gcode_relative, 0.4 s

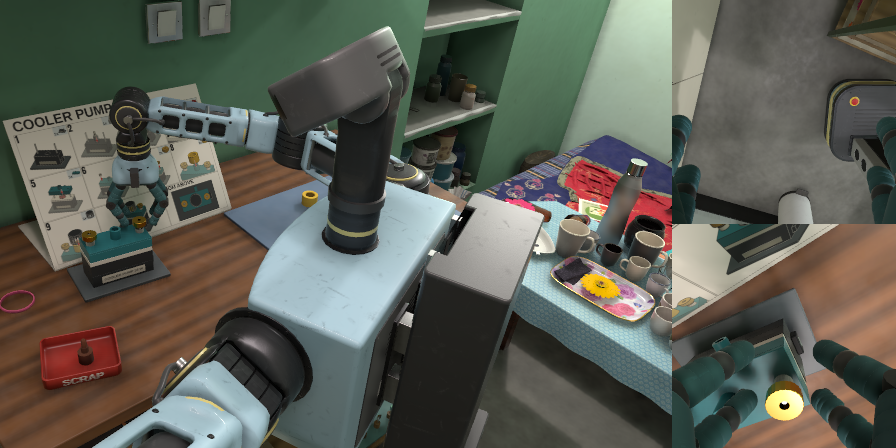R 576 -211 118, 0 0 -100, -77 -64 0, 36, tips 18 -26 131, 19 26 131, -19 26 131, -19 -26 131. L 337 472 221, 0 0 -100, 0 -100 0, 112, tips 19 66 131, 19 -66 131, -19 -66 131, -19 66 131. Base. Camera -160 576 811, 32 -78 -55, -89 -44 11

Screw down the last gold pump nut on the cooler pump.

T1 G91 G1 X4.5 Y8.4 Z0.5 A-0.5 B0.1 C29.2 S35.6
